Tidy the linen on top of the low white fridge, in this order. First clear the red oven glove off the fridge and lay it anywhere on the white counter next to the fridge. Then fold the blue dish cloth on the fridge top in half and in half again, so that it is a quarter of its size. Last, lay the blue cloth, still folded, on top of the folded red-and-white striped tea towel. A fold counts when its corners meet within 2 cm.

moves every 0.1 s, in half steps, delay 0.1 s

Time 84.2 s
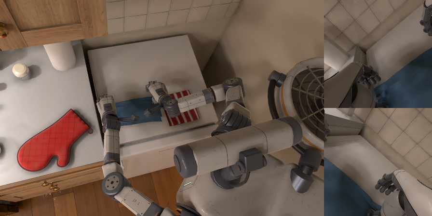C567 R534807388491597520461478589047t515516624i521578625m504578625r487579622l472581609e612744371 L486806369495597522523522405048t515484625i521422625m504421626r487421621l472419609e500740273

hold
hold
hold
R502486494496500499500t500511500i500489500m500489500r500489500l500488500
R505472485493500496500t500504500i500498500m500499500r500494500l500494500 Lt500501499
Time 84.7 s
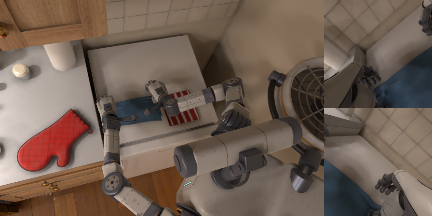C567 R534807389491597521461477589047t515516624i521578625m504578625r487579622l472581609e612744372 L486806369495597522523522405048t515485625i521422625m504421626r487421621l472419609e500740273

R511474464489502495500t500503500i500497500m500497500r500497500
R517488445485504493500t500503500i500495500m500495500r500496500l500496500
R524500434485506493500i500495500m500495500 L500504500
R523506430485506493500t500504500i500495500m500495500
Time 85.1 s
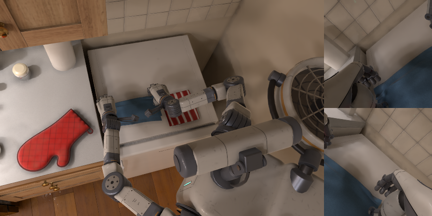C567 R536803381494599513462486591036t515521624i521572625m504573625r487572622l472574609e613743372 L486806369495597522524522405048t515485624i521422625m504421626r487421621l472419609e500740273

R520508439487506494500i500499500m500499500
R517506451491504495500t500507498i500496499m500497499 Lt500500501
R512504462492502498500t500502500i500499500m500499500
R508504473494502498500t500507498i500496499m500498499
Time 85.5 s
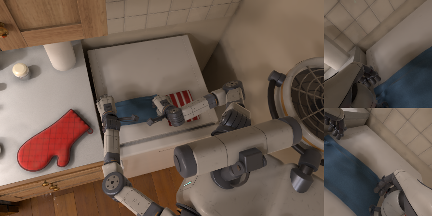C567 R541804367499600504465496594026t515526624i521567625m504568625r487568622l472569609e613747369 L486806369495597522524522405048t515485624i521422625m504421626r487421621l472419609e501740274

R504502487t500500501i500501500m501500500
Rt500498500
Rt500496501i500502501m500500501
hold
